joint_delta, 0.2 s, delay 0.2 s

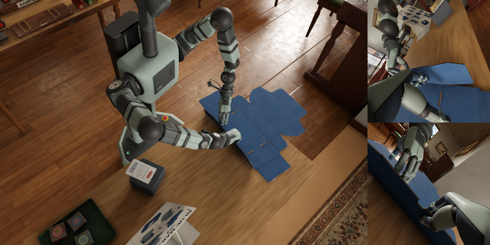R joints 115 20 42 94 -5 -14 -75, 524 35 832, 7 26 -96, 25 93 27, 0, tips 13 31 105, 18 40 105, 4 41 104, -10 41 102. L joints 147 -1 -7 135 -36 8 -58, 395 116 821, 0 0 -100, -58 81 0, 81, tips 12 10 103, 17 -86 105, 3 -90 105, -11 -90 102. Torso joints 605. Base. Camera 770 -635 2017, -34 42 -84, 76 65 1

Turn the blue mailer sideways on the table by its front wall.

R487471507460489455490500t504530485i497482491m500497498r500497498 L504512486514498501485500t500500501i501496498m500500500 B500500500
